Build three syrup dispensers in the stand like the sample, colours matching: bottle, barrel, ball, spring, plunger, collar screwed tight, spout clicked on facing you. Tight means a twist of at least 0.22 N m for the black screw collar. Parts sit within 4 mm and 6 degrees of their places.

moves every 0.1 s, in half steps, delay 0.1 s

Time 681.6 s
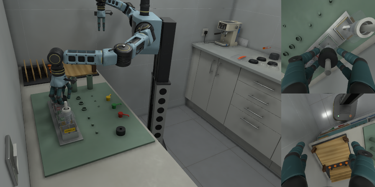C528 R426592697500600500514500401112t519434631i519566631m481566631r481434631e477561749 L410635484501600501493501400040t519529631i519472631m481472631r481528631e483581505

L503498503500350500500
L504498502500350500500
L503500500500350500500
L503498500500350500500
L503498500500358500500
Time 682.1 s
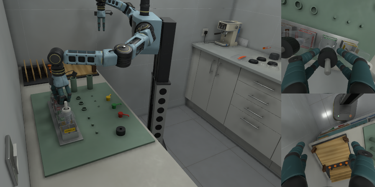C528 R426592697500600500514500401112t519434631i519566631m481566631r481434631e477561749 L410635484500600501583500444040t519529631i519472631m481472631r481528631e484582505

L503498500500398500500
L501500502500442500500
hold
hold
hold
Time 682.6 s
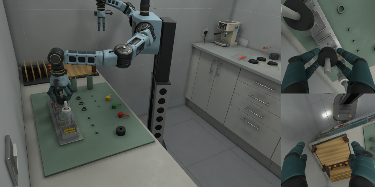C528 R426592697500600500514500401112t519434631i519566631m481566631r481434631e477561749 L410635484500600501600500496040t519529631i519472631m481472631r481528631e484583505

hold
L504498502500546500500t499489500i500511500m500512500r500488500
L504498502498592501500
L503498500498630501500t500489500i500511500m500511500r500489500
L503500500498644501500t500500499i500504498m500503498r500497498
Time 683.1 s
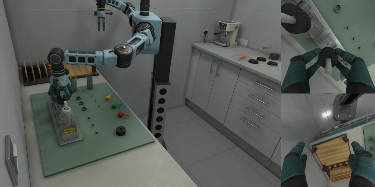C528 R426592697500600500514500401112t519434631i519566631m481566631r481434631e477561749 L410635484500600501595500468031t519523631i519475632m481477632r481523632e484582505

L503500500500648500500t500498498i500510496m500509496r500493496
L503500500500648500500t500494497i500515495m500514495r500488495
L503498500501650502500i500513496m500512496
L503498500500650503500m500510497
L503498500500650503500
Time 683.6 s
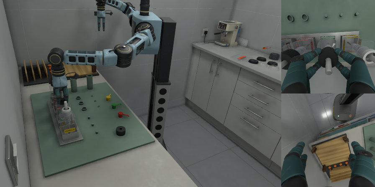C528 R426592697500600500514500401112t519434631i519566631m481566631r481434631e477561749 L410636484500600501522501402030t519523630i519477631m481478631r481523631e484582505

L501498502500646503500
L501498502498624501500
L501498502498598501500
L504498502498578501500
L504498502500568500500
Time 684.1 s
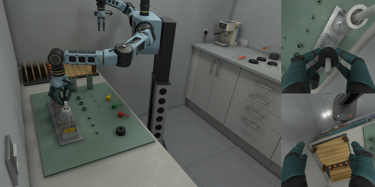C528 R426592697500600500514500401112t519434631i519566631m481566631r481434631e477561749 L410636484499600501438500421030t519523630i519477631m481478631r481523631e484581505

L504498502500564500500
L501498502500564500500
L501498502500562500500
L501498502501564502500
L504498502501564502500
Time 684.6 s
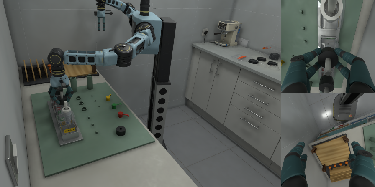C528 R426592697500600500514500401112t519434631i519566631m481566631r481434631e477561749 L410636484500600501412500452030t519523630i519477631m481478631r481523631e484581505

L504498502501564502500
L504498502498564501500
L501498502498562501500
L501498502500562500500
L501498502500564500500
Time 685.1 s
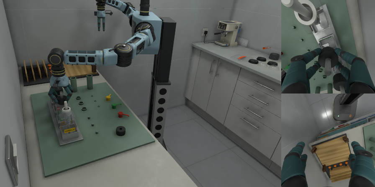C528 R426592697500600500514500401112t519434631i519566631m481566631r481434631e477561749 L410636484500600501400500499030t519523630i519477631m481478631r481523631e484581505

L501498502500564500500
L504498502500564500500
L504498502500564500500
L504498502501562502500
L503498500500500500500
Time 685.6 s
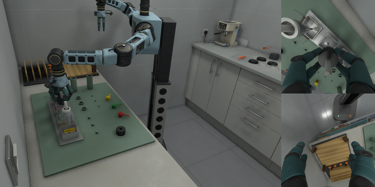C528 R426592697500600500514500401112t519434631i519566631m481566631r481434631e477561749 L410636484500600501409500542029t520522630i519477631m481479630r481523631e484581505

hold
hold
hold
hold
L503498503
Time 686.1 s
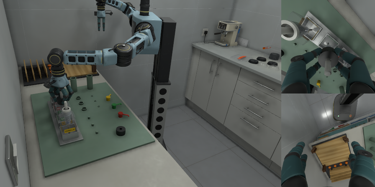C528 R426592697500600500514500401112t519434631i519566631m481566631r481434631e477561749 L410636484500600501407500538029t520522630i519477631m481479630r481522631e483581505

Lt499496499i501508498m501507498r501493498
Lt500499500i500502500m500502500r500498500
Lt500501500i500499500m500499500r500501500
Lt500503500i500497500m500497500r500503500
Lt500506500i500495500m500493500r500506500
Lt499509500i500491500m500490500r500509500
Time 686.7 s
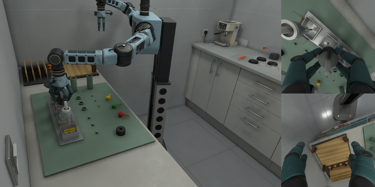C528 R426592697500600500514500401112t519434631i519566631m481566631r481434631e477561749 L410636484500600501407500538034t520525630i519475631m481476631r481524631e484581505

Lt499508501i500493500m500491500r500509500
Lt499504501i500496500m500495500r500505500
L503494500
L503474500t499499500
L506450500500494500500
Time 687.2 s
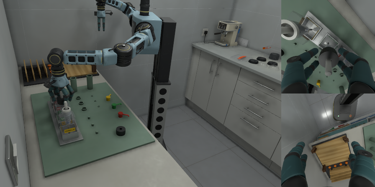C528 R426592697500600500514500401112t519434631i519566631m481566631r481434631e477561749 L410635484500600501407500538048t519533631i519468631m481468631r481532631e484580505

L521424497500478500500
L546414495500460500500
L580428489500446500500
L610456485500436500500
L628496480500432500500
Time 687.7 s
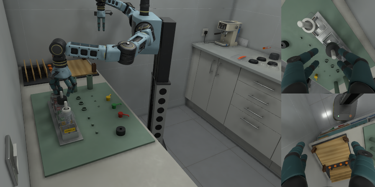C528 R425592697500600500514500401112t519434631i519566631m481566631r481434631e477561749 L418622483500600501401500517048t518532631i519468631m481468631r481532631e494576500

L635528479500430500500
L635550479502430499500
L632560482502430499500
L632562482502430499500
L632564482500430497500
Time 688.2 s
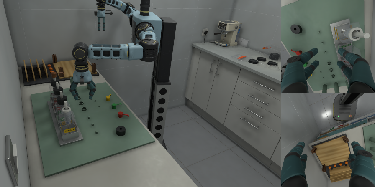C528 R426592697500600500514500401112t519434631i519566631m481566631r481434631e477561749 L443629478499600500405499469048t518532631i519468631m481468631r481532631e520567498

L632564482500430497500e586448521
L631564480502432499500e579456525
L629564482500432500500
L626566482500432500500
L613568485500436500500
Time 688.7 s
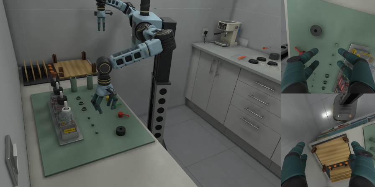C528 R426592697500600500514500401112t519434631i519566631m481566631r481434631e477561749 L469642474499600500430499428048t518532631i519468631m481468631r481532631e536558503

L595568488502444499500
L563562491500458497500
L537550494499472498500
L516532497499484498500
hold
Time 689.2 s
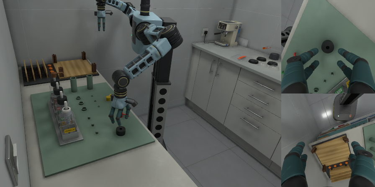C528 R426592697500600500514500401112t519434631i519566631m481566631r481434631e477560749 L484655472500600500457500410048t518532631i519468631m481468631r481532631e538556504

L503504503500498500500
L503500503
hold
hold
hold
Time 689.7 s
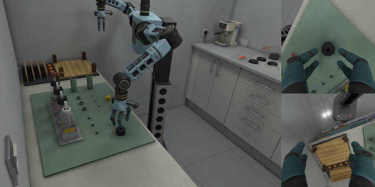C528 R426592697500600500514500401112t519434631i519566631m481566631r481434631e477560749 L485656472500600500459500409048t518532631i519468631m481468631r481532631e538556504

hold
hold
hold
L498498501
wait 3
L503502500
L504516502
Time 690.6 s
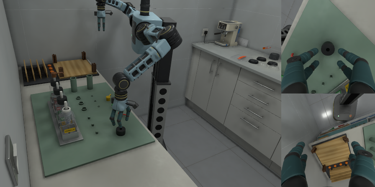C528 R426592697500600500514500401112t519434631i519566631m481566631r481434631e477560749 L484656472500600500459500409048t518532631i519468631m481468631r481532631e538556504

L504534502
L503552500
L503562500
L503558500
L503548500
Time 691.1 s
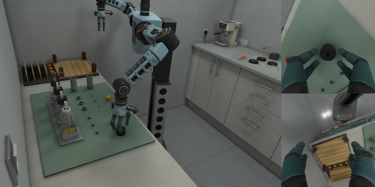C528 R426592697500600500514500401112t519434631i519566631m481566631r481434631e477561749 L484665472500600500459500409048t518532631i519468631m481468631r481532631e535559502

L503530500
hold
hold
hold
hold
Lt500488500i500512500m500512500r500488500
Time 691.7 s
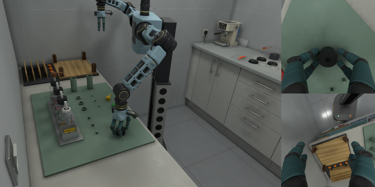C528 R426592697500600500514500401112t519434631i519566631m481566631r481434631e477560749 L485670472500600500459500409048t518532631i519468631m481468631r481532631e532562501

hold
Lt500488500i500512500m500512500r500488500
Lt500499500i500501500m500504500r500495500
Lt500496498i500505498m500505498r500496498
Lt500493497i500511496m500510496r500491497
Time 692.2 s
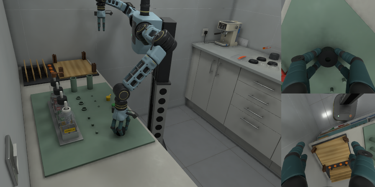C528 R426592697500600500514500401112t519434631i519566631m481566631r481434631e477560749 L485670472500600500459500409031t518523632i519476632m481476632r481523631e532562501

Lt500492497i500512496m500511496
Lt500495499i500509498m500509498r500493498
L501488502500498500500m500508498
L501470502500496500500i500508498
L493446501500482500500e523486509
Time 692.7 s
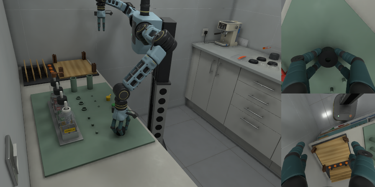C528 R426592697500600500514500401112t519434631i519566631m481566631r481434631e477560749 L485668472500600500459500409029t519523631i519477631m481477631r481523631e532561501

L477424498500460500500
L455408494500436500500
L433402489500418500500t500493498i500509497m500509497r500491497
L413400487501408502500t500492498i500511497m500511497r500490497
L400400485501404502500i500512496m500512496r500489496
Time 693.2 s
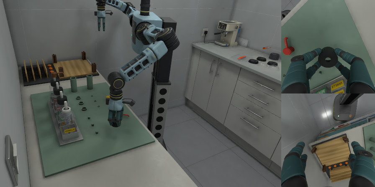C528 R426592697500600500514500401112t519434631i519566631m481566631r481434631e477560749 L475651470500600500500500400029t519522631i519477631m481477631r481523631e534559502

L396400483500402500500m500512497r500489497
L395402485500402500500
L395402485500402500500
L395402485498402501500
L395404485498400501500
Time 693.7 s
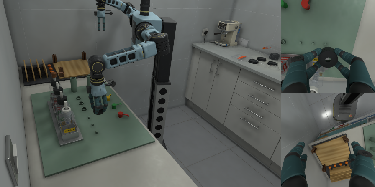C528 R426592697500600500514500401112t519434631i519566631m481566631r481434631e477560749 L454631466500600500563500422029t519522631i519477631m481477631r481523631e522565498

L393406486498400501500
L389410484498400501500
L385416485500400500500
L389436487500406500500
L400468491500416500500
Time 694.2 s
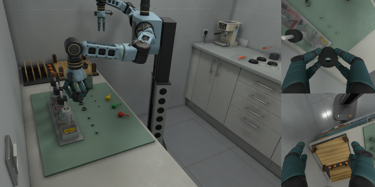C528 R426592697500600500514500401112t519434631i519566631m481566631r481434631e477561749 L432614462500600501598500480029t519522631i519477631m481477631r481523631e497574500

L425500496498434501500
L456524498497458500500
L482528500
L496520501
hold
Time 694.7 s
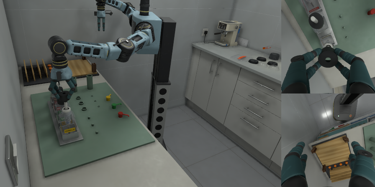C528 R426592697500600500514500401112t519434631i519566631m481566631r481434631e477561749 L422616461501600500600499510029t519522631i519477631m481477631r481523631e484575504

hold
hold
hold
hold
hold
hold
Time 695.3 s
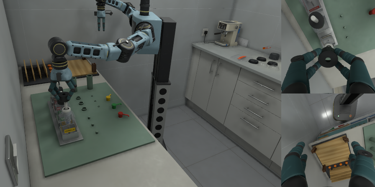C528 R426592697500600500514500401112t519434631i519566631m481566631r481434631e477561749 L422617461500600500600500510029t519522631i519477631m481477631r481523631e484575504

hold
hold
L504498502
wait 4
L506502500
L507504499501498502500
L507508499501496502500
L506510500501494502500
L504512502500492500500
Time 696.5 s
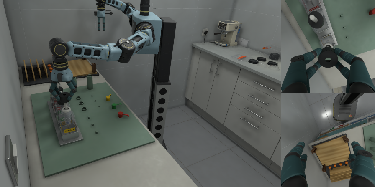C528 R426592697500600500514500401112t519434631i519566631m481566631r481434631e477561749 L422618461500600500599500511029t519522631i519477631m481477631r481523631e485575504

L503512503500492500500
L503514503500492500500
L503514503500492500500
L504514502500492500500
L503512500500490500500
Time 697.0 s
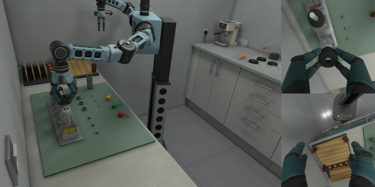C528 R426592697500600500514500401112t519434631i519566631m481566631r481434631e477561749 L422621461500600501599500516029t519522631i519477631m481477631r481523631e486576503

L501512502498492501500
L501512502498492501500
L503512503500492500500
L503512503500490500500
L503512503500490500500
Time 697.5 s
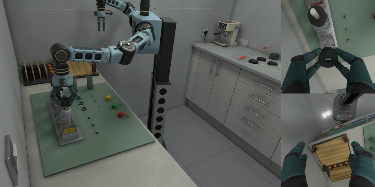C528 R426592697500600500514500401112t519434631i519566631m481566631r481434631e477561749 L423624461500600500597500522029t519522631i519477631m481477631r481523631e486578503

L501514502500492500500
L503514500
L501514502i501512497m501512497r501489497
L504512502i501512497m501512497r501489497
L503512503i501512497m501512497r501489497
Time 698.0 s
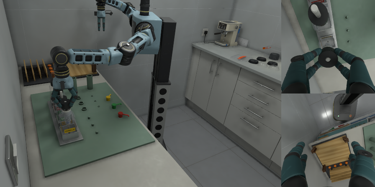C528 R426592697500600500514500401112t519434631i519566631m481566631r481434631e477561749 L422627461500600500596500526029t519522631i519477631m481477631r481523631e486578504

L504512502i501512497m501512497r501489497
L501512502i501512497m501512497r501489497
L501512502i501512497m501512497r501489497
L501512502i501512496m501512496r501489497
L504512502i501512496m501512496r501489497
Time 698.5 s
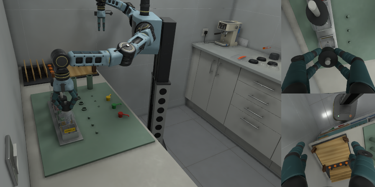C528 R426592697500600500514500401112t519434631i519566631m481566631r481434631e477561749 L422630461500600500596500526029t519522631i519477631m481477631r481523631e486579504

L504514502i501512496m501512496r501489497
L504512502i501512497m501511497r501489497
L501512502i501511497m501511497r501489497
L501512502i501511497m501511497r501489497
L501512502i501512497m501512497r501489497
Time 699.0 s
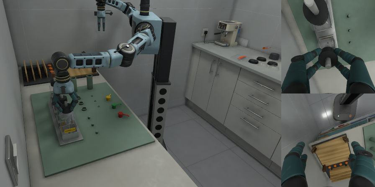C528 R426592697500600500514500401112t519434631i519566631m481566631r481434631e477561749 L422633461500600500596500526029t519522631i519477631m481477631r481523631e486580504

L503508503t499495498i502508498m502507498r502493498
L504498502t499494498i502509497m502509497r502492498
Lt499493498i502510497m502510497r502491498
Li502510497m502511497r502491497
Li502510497m502510497r502491497
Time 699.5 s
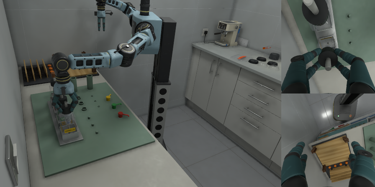C528 R426592697500600500514500401112t519434631i519566631m481566631r481434631e477561749 L422633461500600500596500527029t518522631i519477631m481477631r481523631e486581504

Li502510497m502510497r502491497
Li502510497m502510497r502491498
L503498503500510500500t500495499i502508498m502508498r502494499
L503500503500550500500i502508498m502508498r502494499
L503500503500594500500i502508498m502508498r502493498
L503500500500628500500i502508498m502508498r502493498
